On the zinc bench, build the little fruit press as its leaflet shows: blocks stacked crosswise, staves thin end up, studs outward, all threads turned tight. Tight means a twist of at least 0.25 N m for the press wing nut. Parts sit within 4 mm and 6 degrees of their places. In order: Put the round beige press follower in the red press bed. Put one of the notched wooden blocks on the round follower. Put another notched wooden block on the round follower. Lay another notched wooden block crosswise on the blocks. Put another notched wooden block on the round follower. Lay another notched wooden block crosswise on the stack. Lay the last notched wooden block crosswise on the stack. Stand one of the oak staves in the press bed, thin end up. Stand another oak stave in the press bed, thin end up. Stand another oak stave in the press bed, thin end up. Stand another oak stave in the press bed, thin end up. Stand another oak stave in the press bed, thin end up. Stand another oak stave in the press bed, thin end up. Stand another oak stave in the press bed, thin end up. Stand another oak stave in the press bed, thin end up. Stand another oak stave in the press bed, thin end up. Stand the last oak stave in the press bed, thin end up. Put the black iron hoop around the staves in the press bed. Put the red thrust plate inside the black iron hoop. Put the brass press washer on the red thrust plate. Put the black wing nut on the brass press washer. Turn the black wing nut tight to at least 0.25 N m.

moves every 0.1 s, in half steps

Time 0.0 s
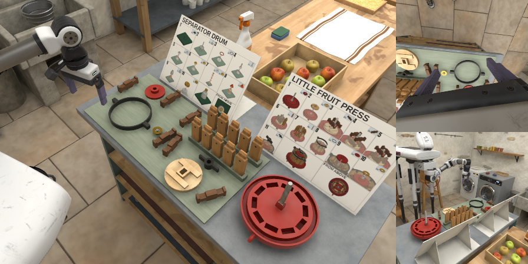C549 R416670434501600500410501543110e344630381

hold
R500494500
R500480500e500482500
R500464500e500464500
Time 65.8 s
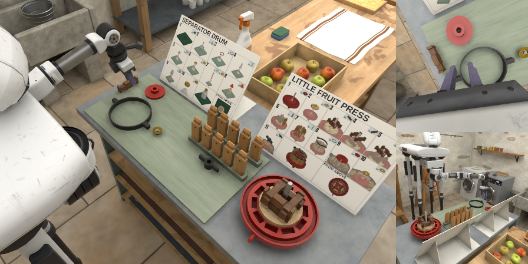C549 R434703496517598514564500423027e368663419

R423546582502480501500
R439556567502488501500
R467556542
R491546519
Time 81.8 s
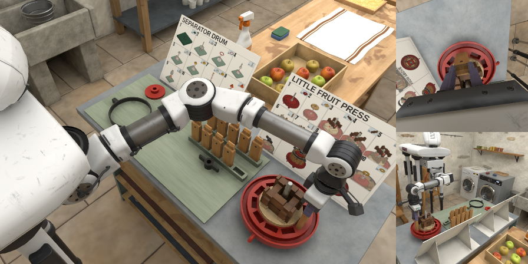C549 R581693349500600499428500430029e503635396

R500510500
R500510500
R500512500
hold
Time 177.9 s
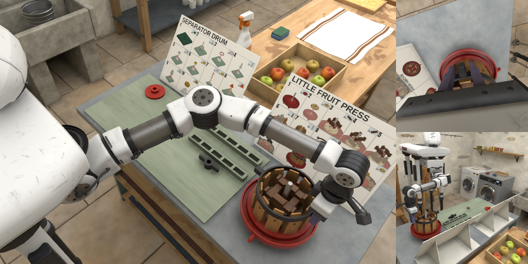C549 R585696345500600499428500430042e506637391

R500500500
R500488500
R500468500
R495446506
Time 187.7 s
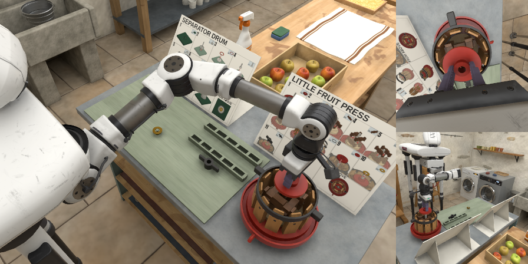C549 R567679363500600498428499431034e489627411

R498526499
R498534499
R500536500
R500532500
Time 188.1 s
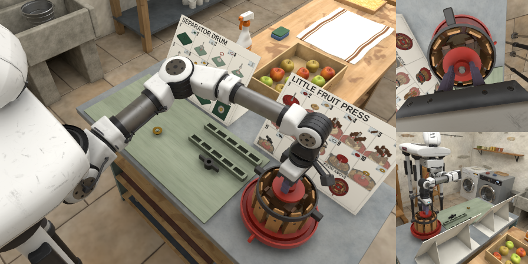C549 R567688363500600498428499431034e489631412

R498528499
R498522499
R500512500
hold
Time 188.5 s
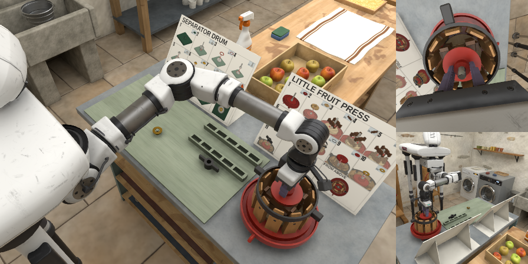C549 R567691363501600499428500431034e490633412

hold
R500496500500500500500
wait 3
R500500500500500500513
hold
hold
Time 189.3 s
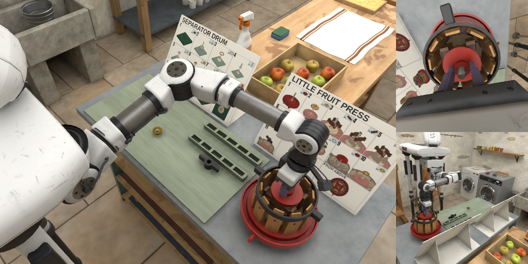C549 R567691363501600499428500431034e490633412

hold
hold
hold
R500494500
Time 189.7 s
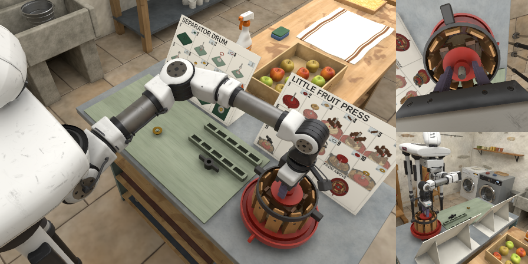C549 R567691363501600499428500431047e490633412

R498478499
R497460500
R499444502
R489446512
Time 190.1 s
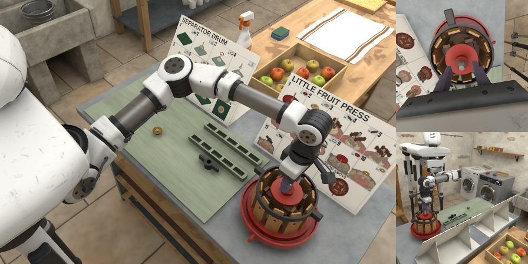C549 R567682364501600499428500431047e489629411

R456470537
R424494563
R405512579499498502500
R397522583
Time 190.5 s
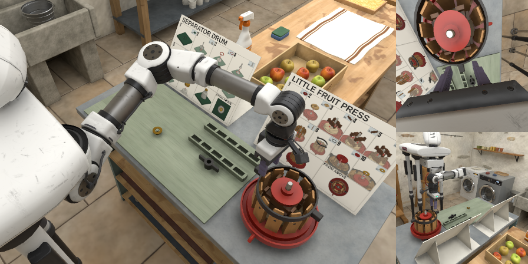C549 R551682377501600499428499430047e475627422

R396528585
R396530585
R396530585
R396530585
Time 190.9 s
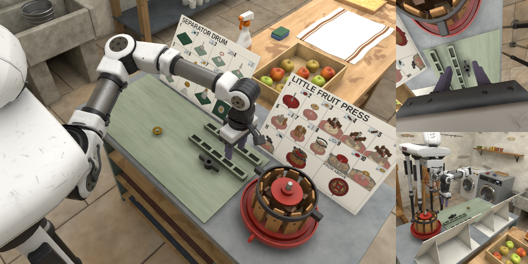C549 R529688395501600499428499430047e450629434

R396532585
R396532585
R396530585502498501500
R397530583
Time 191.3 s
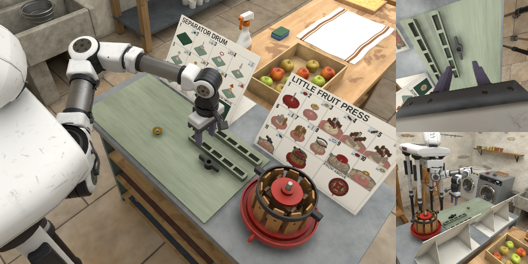C549 R507694414501600499429500430047e422634438

R397532583
R399534585
R399536585
R401540581
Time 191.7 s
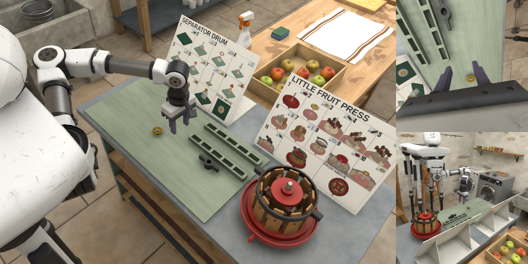C549 R485702432501600499429500430047e397640434

R401546581502498501500
R407554576
R419564567
R439566550
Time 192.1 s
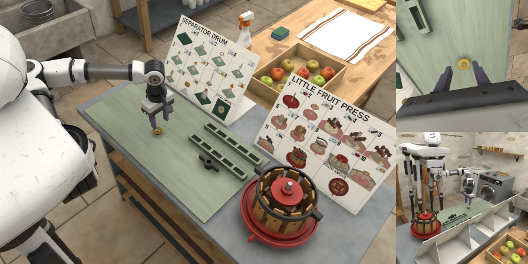C549 R467714447500600499430500429047e380646427

R468558526e480538490
R491542509e496528499
R502522501
hold
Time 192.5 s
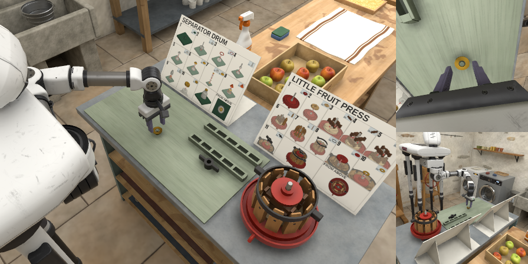C549 R464722449500600500430500429047e377652426

hold
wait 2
R500510500
R500522500
R500524500
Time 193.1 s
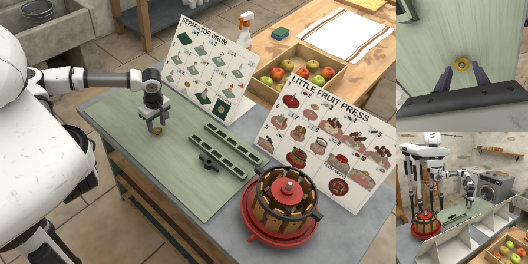C549 R464724449500600500430500429047e377653426

R500520500
hold
hold
R500500500
hold
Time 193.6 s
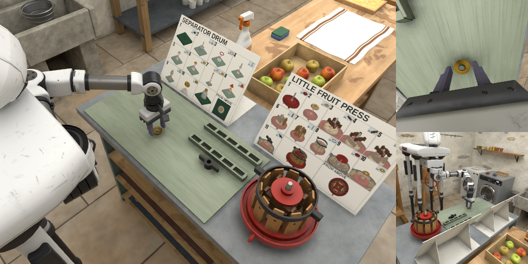C549 R464726449500600500430500429047e378654426

hold
R500500500500500500485
hold
hold
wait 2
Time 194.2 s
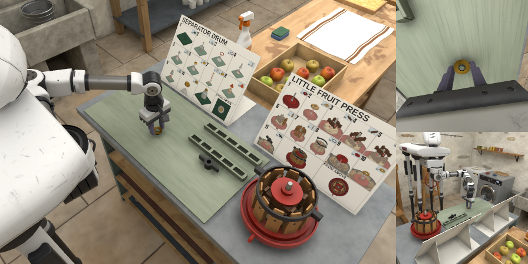C549 R464726449500600500430500429037e378654426

hold
R501486498500500500494
R505460496
R523438482
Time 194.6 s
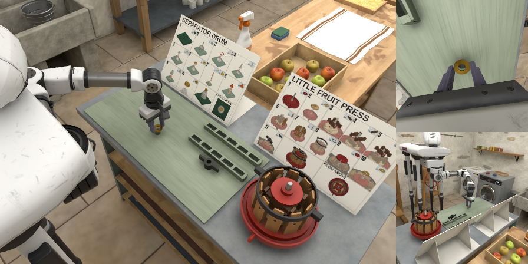C549 R465721449500600500430500429037e378652426

R551426458
R576428437
R589438426
R594448422500502500500
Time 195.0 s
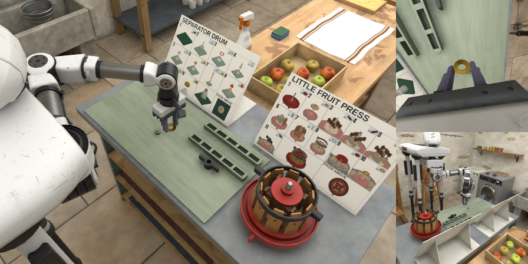C549 R482707435500600500430500429037e389644432

R595452421
R599456419
R600460417
R600464417
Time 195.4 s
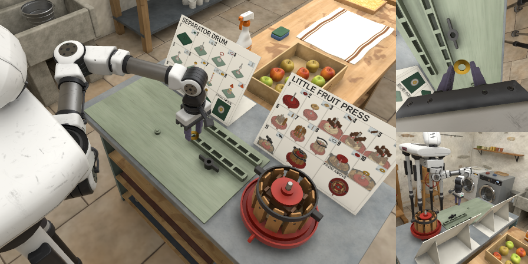C549 R502697417500600500429500429037e411637438

R599464419
R599462419
R602462418498502499500
R602464418
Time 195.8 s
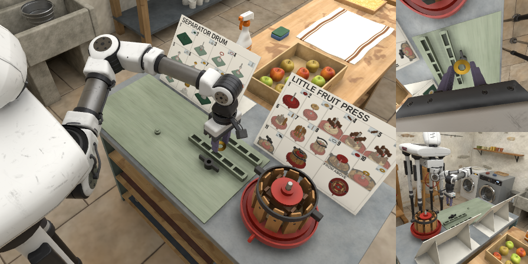C549 R524689400499600499429499430037e438632437

R600464417
R600464417
R600464417
R602466418
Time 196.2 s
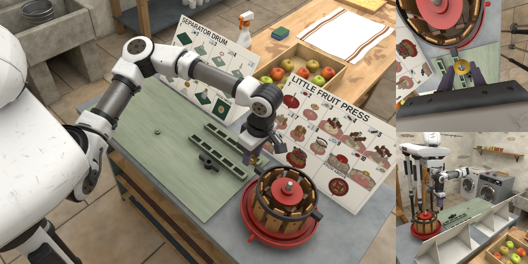C549 R545682382499600499428499430037e463627429

R602468418
R597474422501502498500
R589480429
R566498447
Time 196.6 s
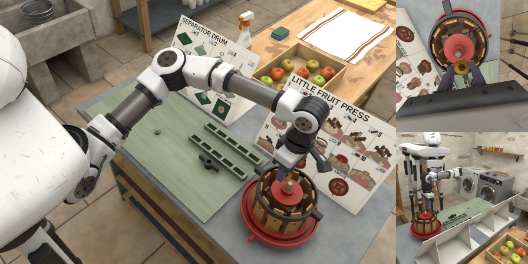C549 R564677365499600500428499431037e485625413

R534518473
R512524494
R502514501
hold
